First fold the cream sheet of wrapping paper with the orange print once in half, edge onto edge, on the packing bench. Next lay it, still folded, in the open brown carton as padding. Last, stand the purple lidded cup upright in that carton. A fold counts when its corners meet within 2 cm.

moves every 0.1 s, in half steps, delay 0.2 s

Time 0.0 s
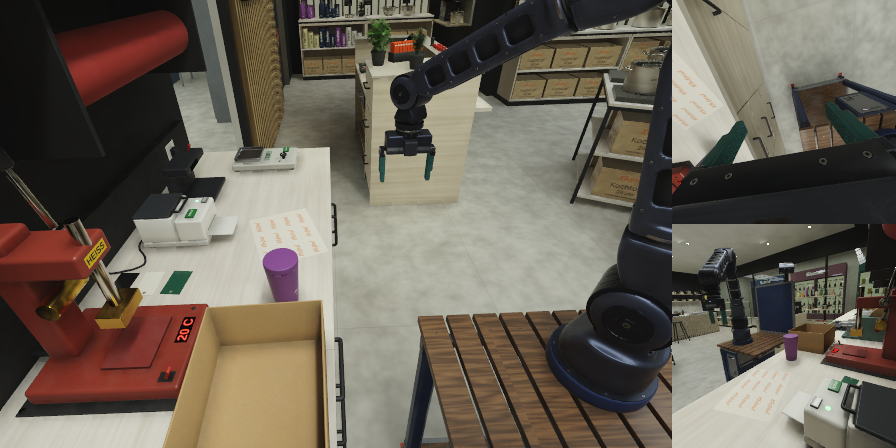C535 R542616468500600500600500503110e621500388

hold
R472506505500484500500
R427514513500462500500
R384522521500440500500
R362524523500428500500
R357526525500422500500
R354526526500422500500
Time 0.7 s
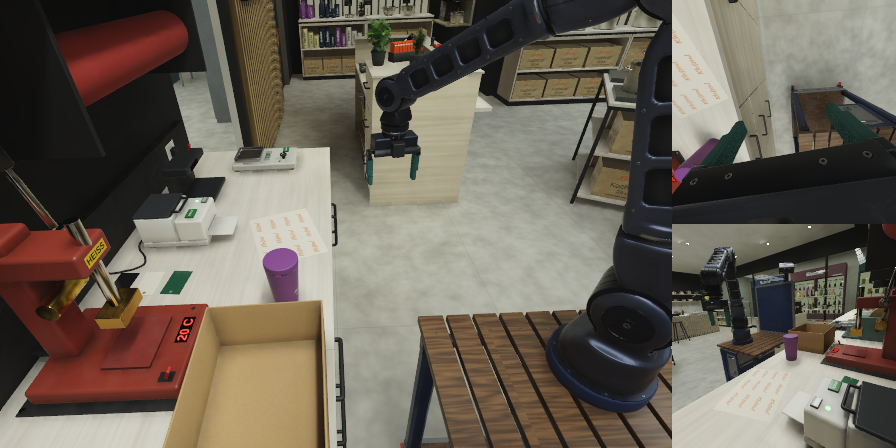C535 R531618470500600500597500523110e615502393

R354528526500422500500
R354528526499422502500
R359526526501424503500
R364524524501428503500
R390520518502442501500
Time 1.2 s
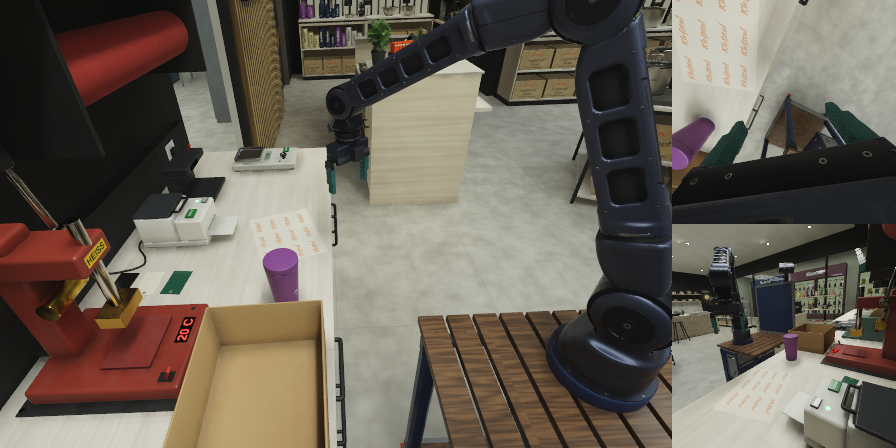C535 R502624475501600500571500571110e597511409

R427514513500460500500
R464508508
R485502503
hold
hold
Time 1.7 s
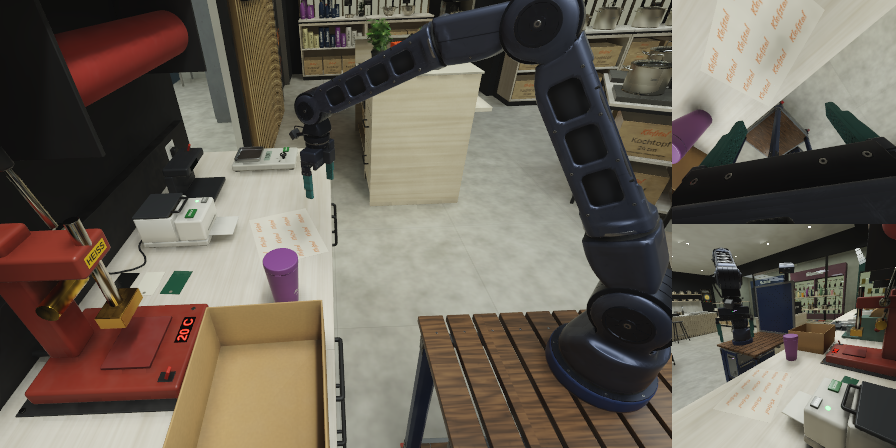C535 R484627478501600500544500590110e584520420

hold
R497502501500496500500
R474514506500474500500
R448530513500450500500
R425544516500432500500
R418556517500424500500
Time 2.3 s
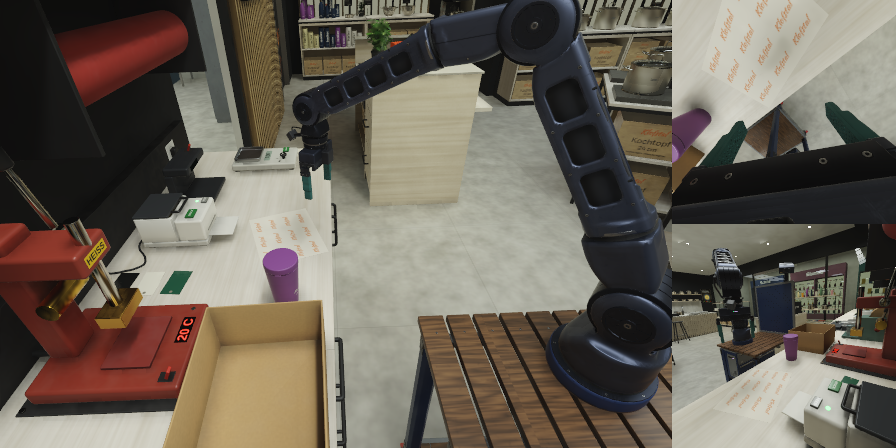C535 R482628479500600500538500593110e583521421

R413564514500420500500
R411576513499422502500
R412594511499430502500
R420612509501444503500
R434630500502464501500
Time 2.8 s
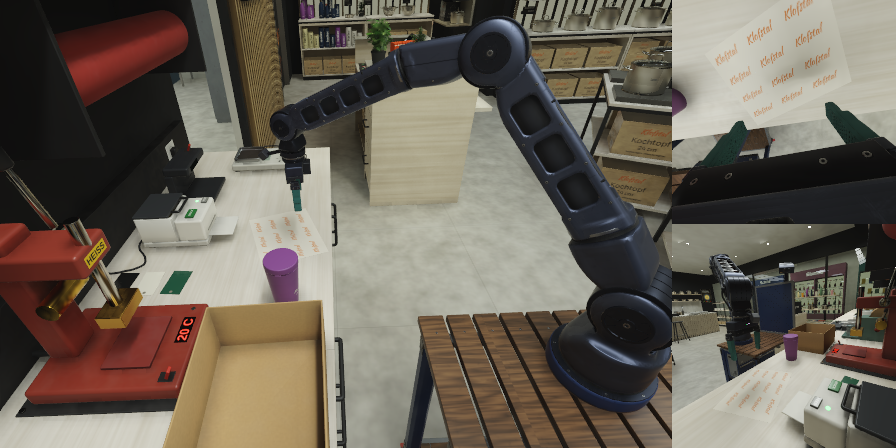C535 R465640482501600500486500599110e572533433

R453636495
R472618494
R488590496
R496558498
R500538500
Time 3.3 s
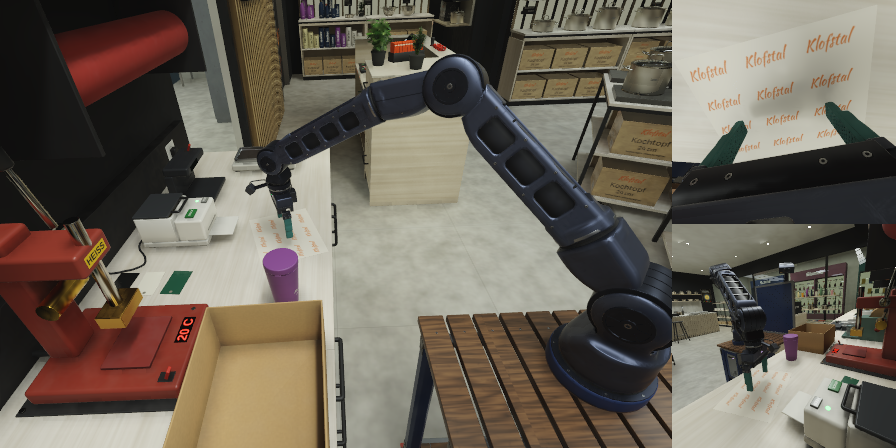C535 R454665482500600500466500594110e559550441

R500520500
R500510500
hold
R500504500500500500497
hold
hold
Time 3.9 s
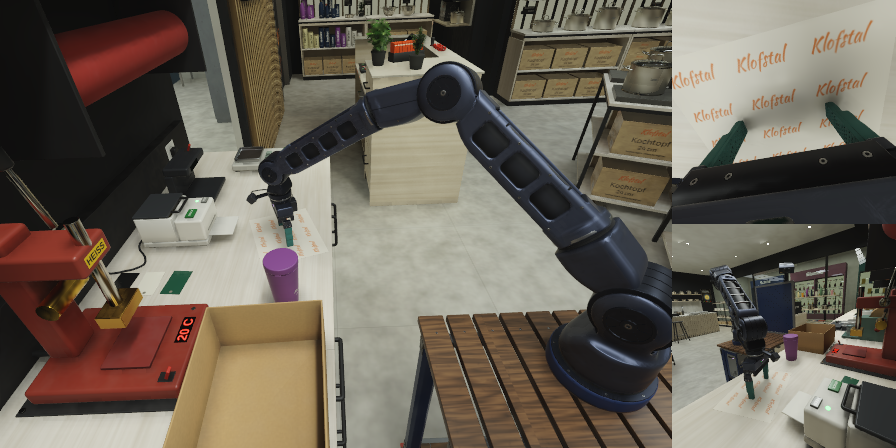C535 R454671482500600500466500594110e557553442

R500504500500500500508
hold
hold
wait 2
R513504500500530500500
R525504500500560500500
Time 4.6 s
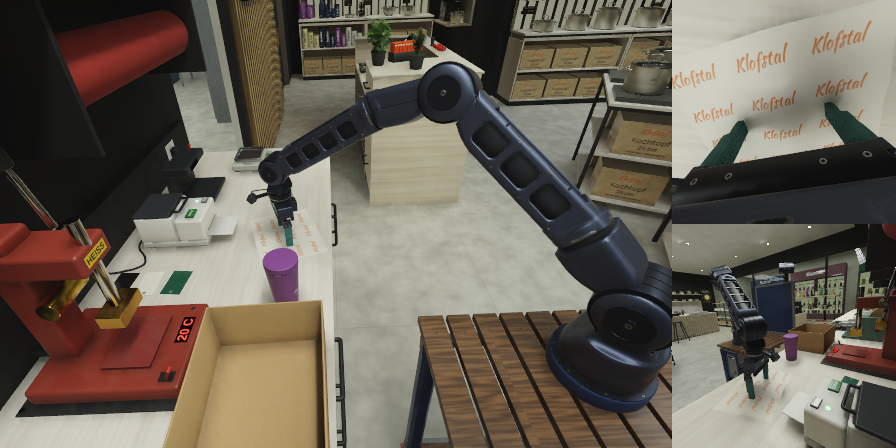C535 R454671482500600500466500594108e557553442

R537504499500586500500
R537504499500596500500
R538504500500598500500
R537504499500600500500
R534504500500598500500
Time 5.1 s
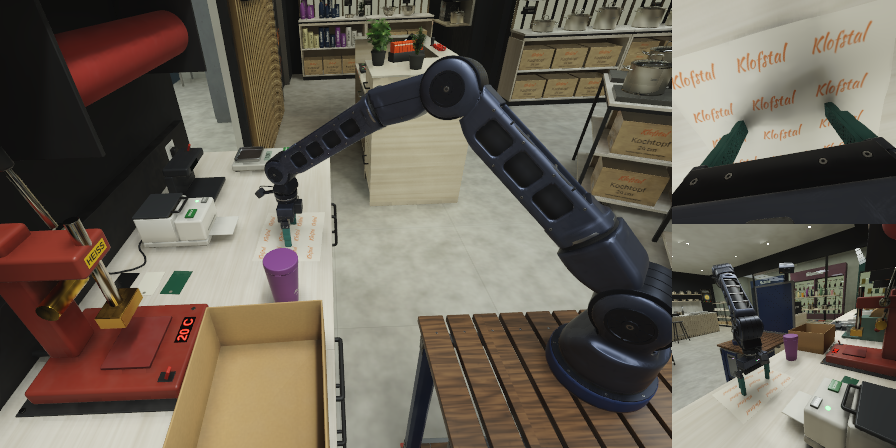C535 R458671482500600500503500600108e558549438

R531504501500598500500e490480456
R530504500500598500500
R530504500500600500500
R529504502500600500500
R527504501498598499500
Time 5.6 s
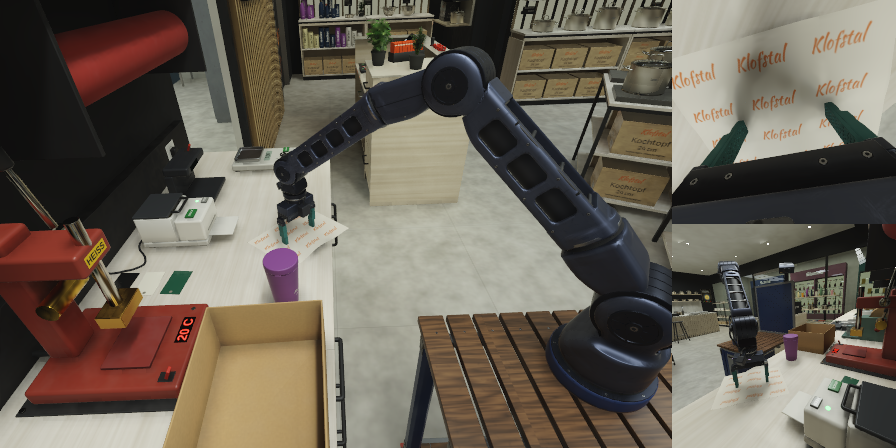C535 R465671482500600500569500572108e557544430

R524504502500596500500
R521504500500588500500
R513504500500566500500
R512498499499542502497
R512464499499520506500
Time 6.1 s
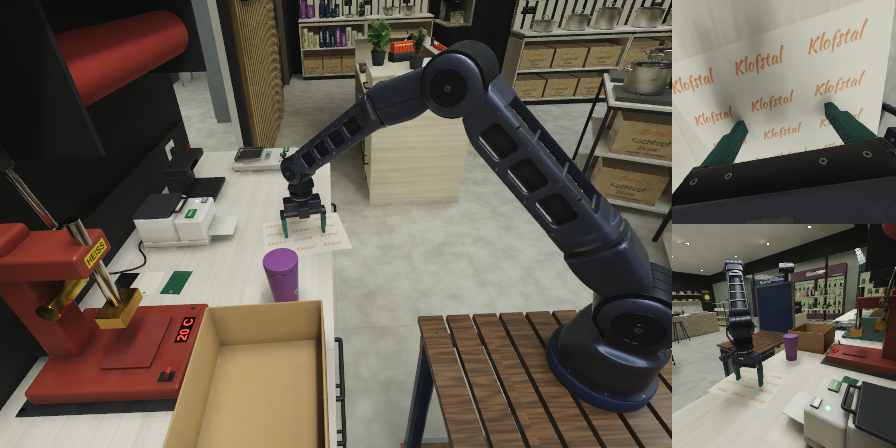C535 R470671482500600500599500515108e554541423

R522426501499508518490
R547408501498502542486e611408492
R572420501497500564474e649394499
R580448503497500569500e649408510
R573466503499502561500e633432522
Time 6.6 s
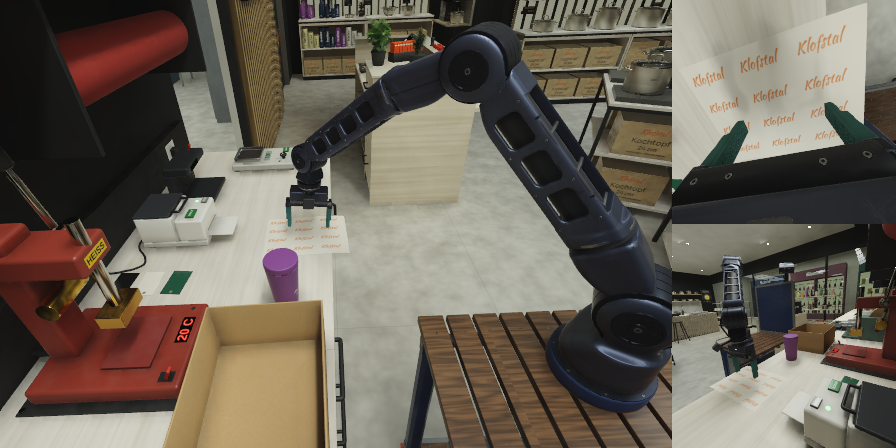C535 R474661482487599499599513503108e561534420

R562480504499502552500e616456533
R558484502499502547482e610470544
R558490502498500545500e609480555
R560496503499500543500e608490561
R560502503499500540500e600498563
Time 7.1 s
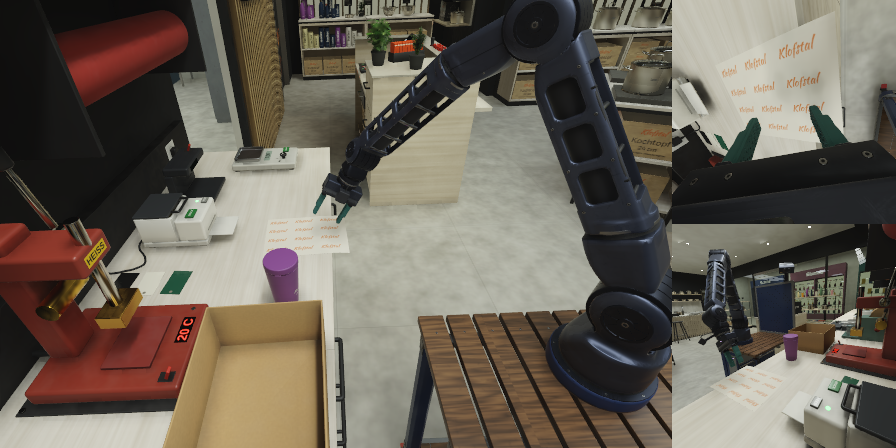C535 R488655482449586499586551502069e588520424

R563504502499500540487e588504559
R565510501498500545500e578510558
R569518503498500549500e562518558
R571526504498500554493e549530570
R556544505498500563500e523560597
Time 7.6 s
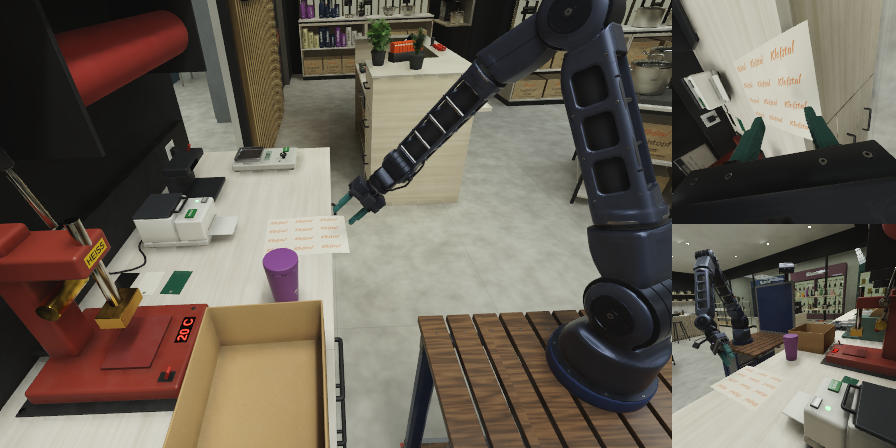C535 R501655482427568498568573501056e607519435

R537564504499500572500e481596624
R494572503500502566500e447614623
R447566501502502547500e428606600
R420548500e430580562
R415534497500500509500
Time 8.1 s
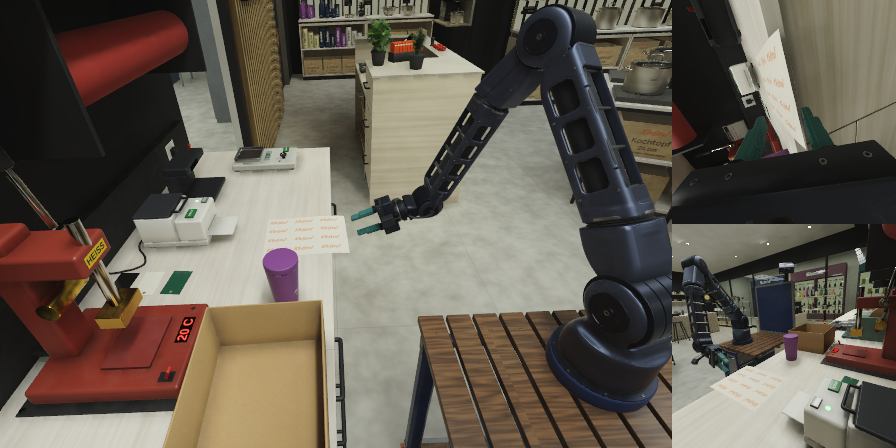C535 R508666483405531498531595500049e610531454

R433518498
R450512496
R471504498
R485504499
hold
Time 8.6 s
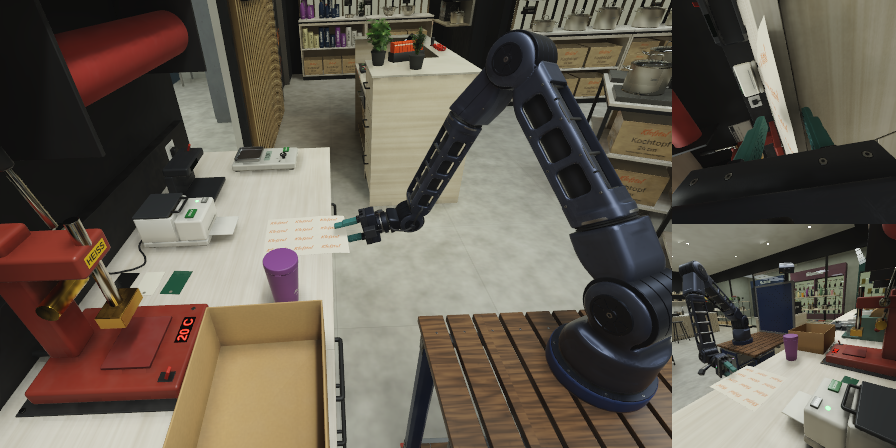C535 R494672483403524498524597500049e599543463

hold
hold
R497498501500494500500
R496498503500488500471
hold
R499498502500494500460
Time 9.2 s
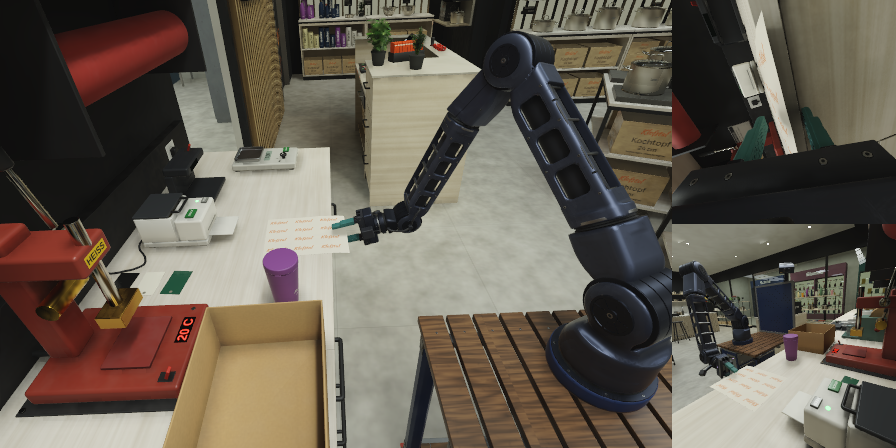C535 R493672483403524498524597500049e598544463

R498494499500498500460
R500490500500500500460
R500488500500500500468
R500488500
R500486500
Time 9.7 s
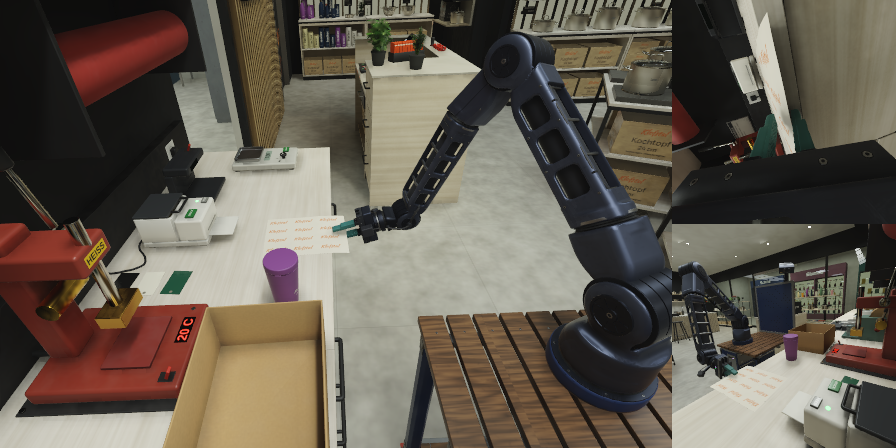C535 R492671483403524493524597502010e598544463

R498482499500500496500
R496460498502502476500e520442447
R495438497502506451500e524400397
R495424497504508438500e526384373
R495426497504508438500
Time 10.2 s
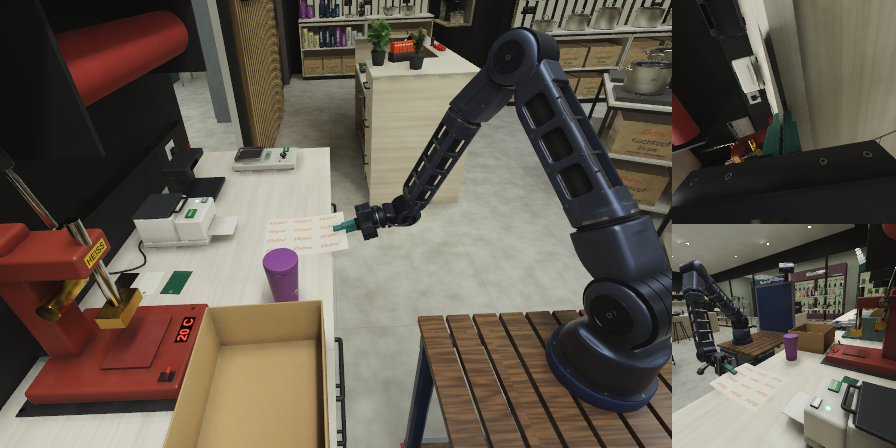C535 R492668483404527493527596501002e599540460

R494432499503506445500
R491436500503504449500e493438396
R490436501503502452500e474448393
R487436502502500454500e457456390
R486434501502500454500e454466400
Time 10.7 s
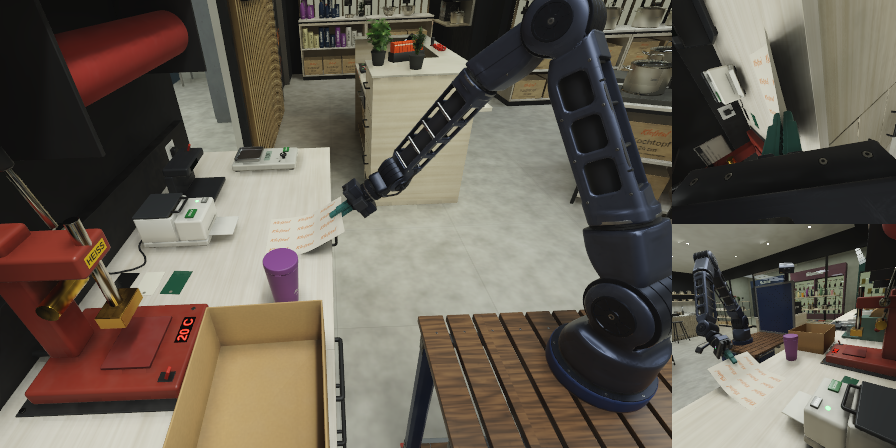C535 R491654482422562497562578501002e603521438

R486436501502502454500e456476413
R482432499502502451500e455484423
R479428500502500446500e448494433
R475422500501500439500e437504441
R470412500501500430500
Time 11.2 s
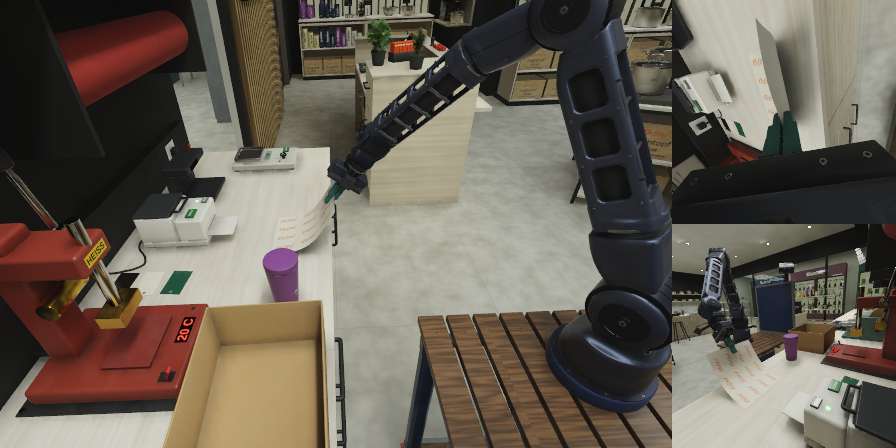C535 R488641482445583498583555502002e595515419

R463400501503500420500
R453394499504500409500
R439394499504502404500
R420428497504502413500
R398478495503502431500
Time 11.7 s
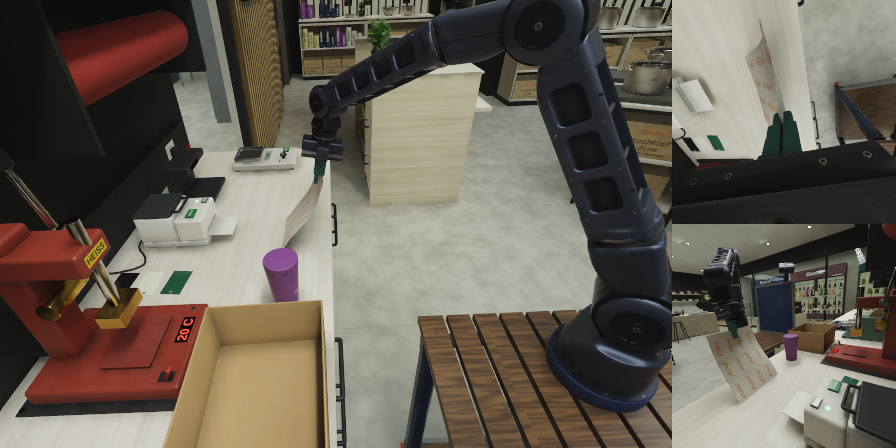C535 R482625483482598499598518503002e579518409

R387534494501500464500
R390570493499500502500
R408578493498500538500
R431570497496498566500
R454556498495498584500
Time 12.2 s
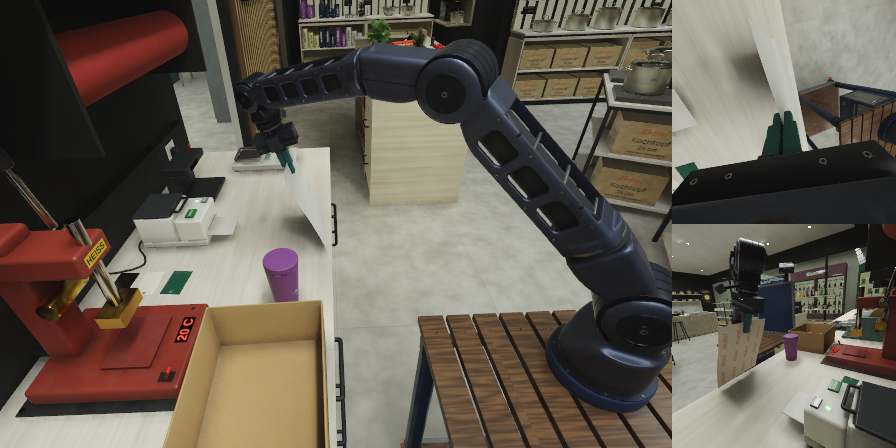C535 R462618482528596501596472502002e549541414

R471548498494498595500
R485542499496500596500
R495538497497502594500e620432538
R499532497497502585500e606452544
R503526499498502572500e588472552
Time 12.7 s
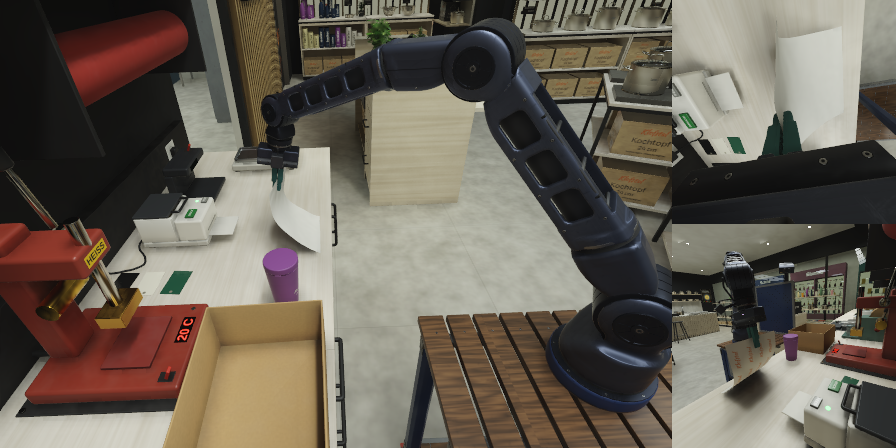C535 R452630482476597499597524503002e564531417

R506522501498502558500e576490566
R506518501499500552500e574502581
R506516501499500547500e578514599
R506516501498500545500e582526613
R508514502498500542500e584538618
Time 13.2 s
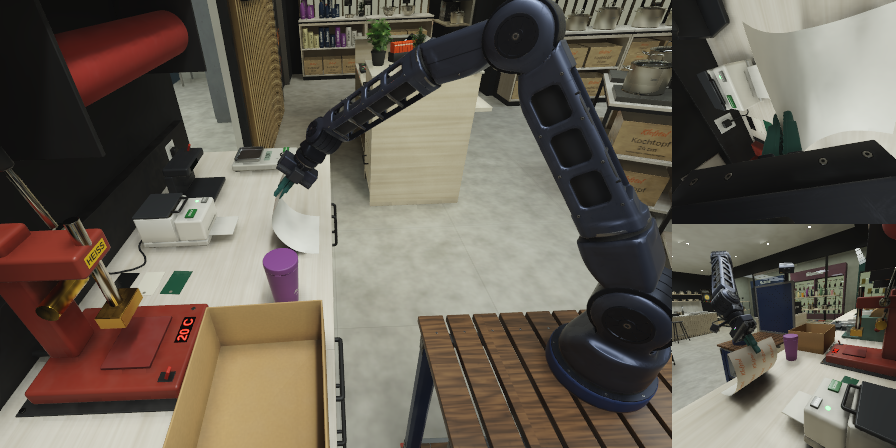C535 R452635482433574498574567502002e582525427

R511512501497500539500e576544612
R511510501499500540500e562542595
R513512500498500545500e541542575
R516518500498500554500e516544563
R523524503499500565500e501556564
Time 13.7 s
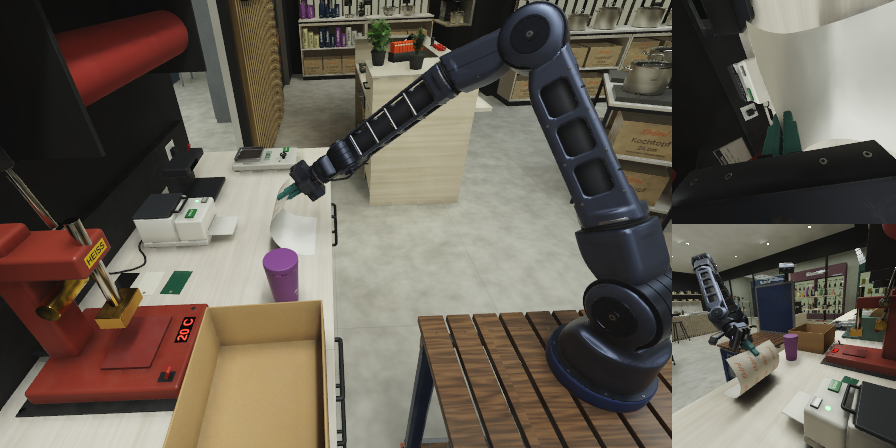C535 R453638482416555498555584501002e597531448

R540540506499502570500e498574579
R561556508500502568500e505594596
R580574507500502550500
R590586506499502527500
R575574500500500509500
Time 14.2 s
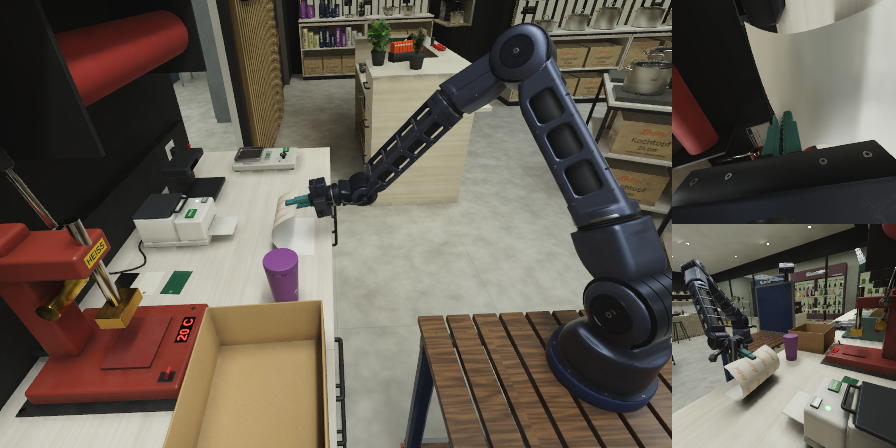C535 R459644482401514497514599500002e599543463

R550550500
R523524499501498498500
hold
R503504499
hold
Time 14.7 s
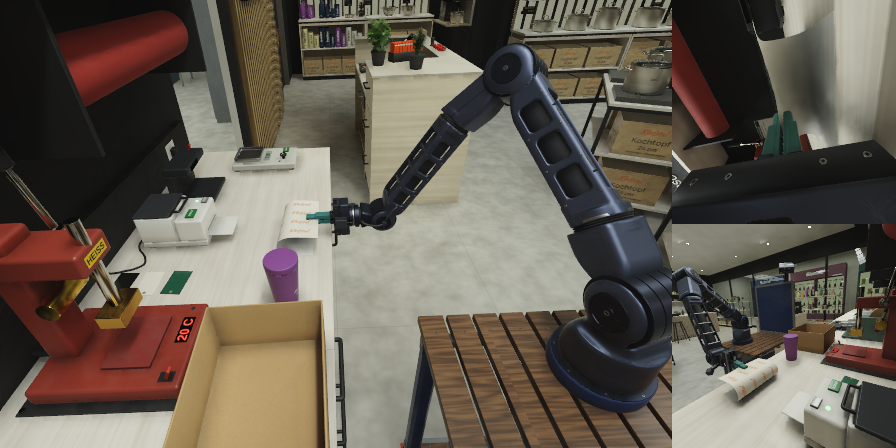C535 R472656482400503498503600500002e602552472

hold
R490502497500502500500
R481502497500504500500
R472504494500506500500
R471504495500506500514
R478506495
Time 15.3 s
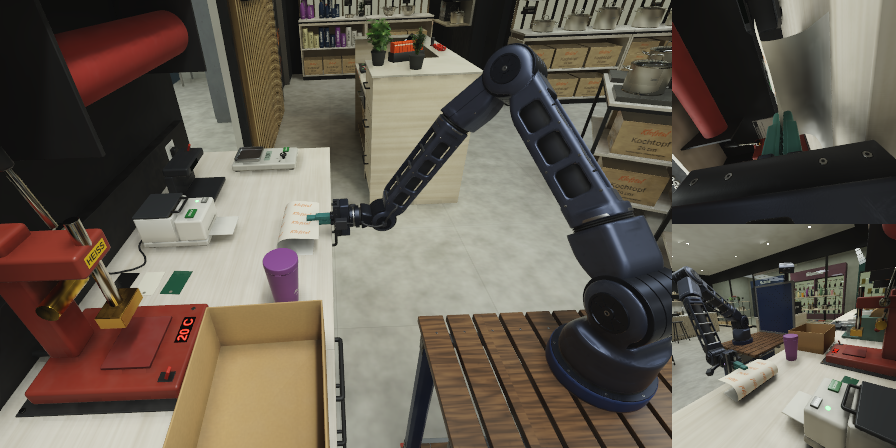C535 R472657482400504498504600500002e601552472

R488506498500504500528
R497508501500502491500
R500512500500500479540
R505514498500500454522
R510514499500500434508
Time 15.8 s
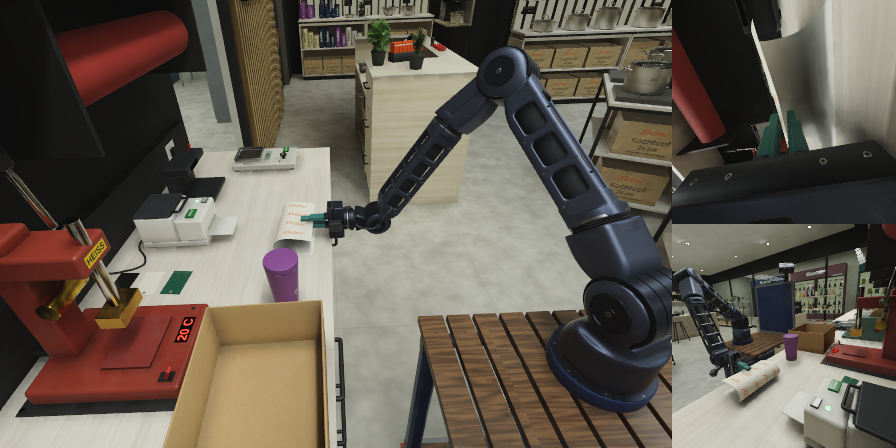C535 R467658481400505501505600500021e598553471

R510508499499500431500e499408410
R512506502499502438500e494426419
R512504502500500450500e496448441
R512502499501500453500e507466465
R513504500500500454500
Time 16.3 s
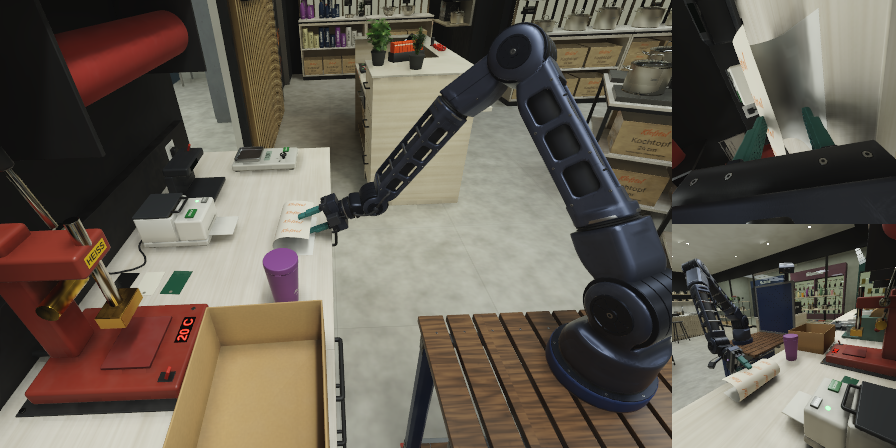C535 R469661481407537501537593499050e597539458

R509502500501500460500e519488494
R508502502500502466500
R505502503502502471500
R504504500501502473500e432466415
R505504498499500472500e419464402
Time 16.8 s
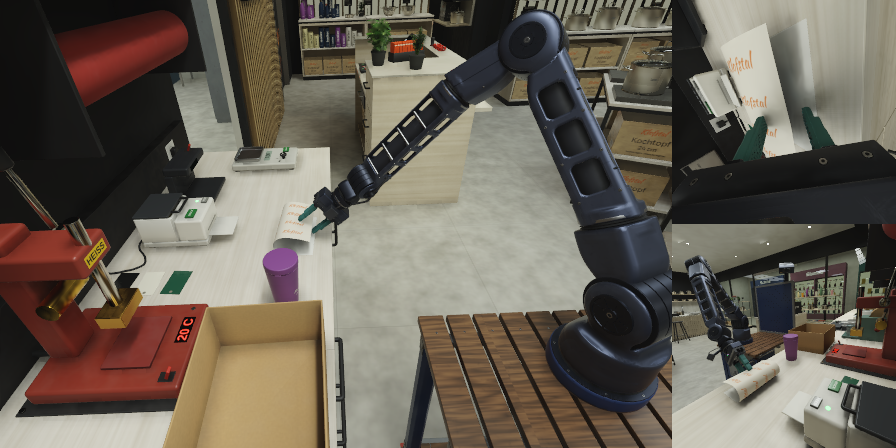C535 R471661481425566500566575499050e599534453

R504502500499500472500e419470402
R506502501499500472500e423478408
R507504499500500470500e429486416
R507508499500500466500e423494415
R505512498500500459500e416504416
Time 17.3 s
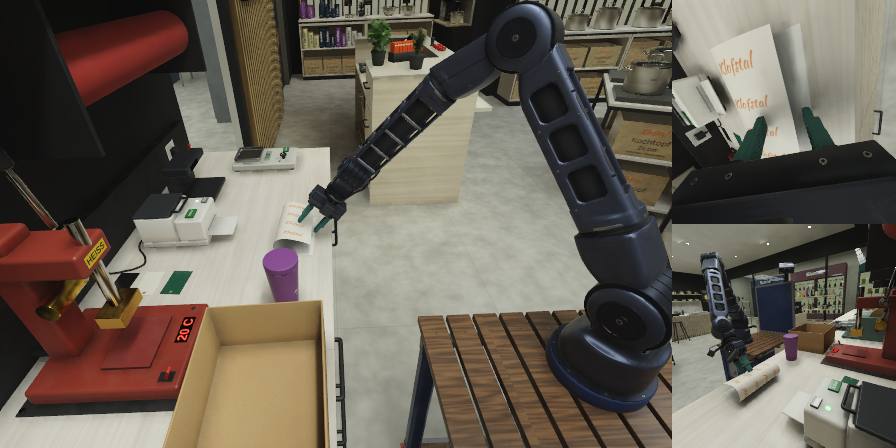C535 R472662481438578500578562499050e585528436

R505514498501500453500e412514423
R507516499501500448500e414524435
R506522501500500441500
R506528501501502435500
R502534501501502435500
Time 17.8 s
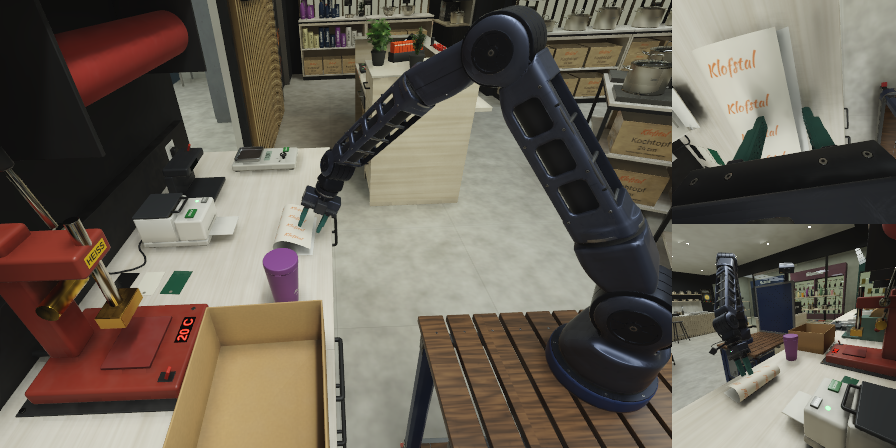C535 R473664481458591500591542499050e569529421

R503532499500502441500
R500524500500500459500
hold
R500506500500500491500
hold
